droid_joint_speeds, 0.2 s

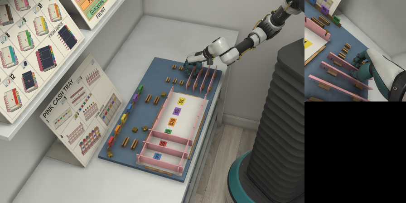R joints -19 32 111 -10 -72 70, 341 -450 58, 6 -8 -100, 61 -78 10, 13, tips 15 33 124, 24 60 125, 6 61 125, -10 40 66, -21 39 60. Torso joints 457. Base. Camera 1239 682 1261, -36 -62 -70, -85 52 -2

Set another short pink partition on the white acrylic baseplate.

[0.01, -0.04, -0.06, -0.03, 0.05, -0.01, 0.87, 0.000, 0.000, 0.000, 0.000, 0.000, 0.000, 0.000, 0.000, 0.000, 0.000, 0.000, 0.000, 0.000, 0.000, 0.000, 0.000, 0.000, 0.000, 0.00]
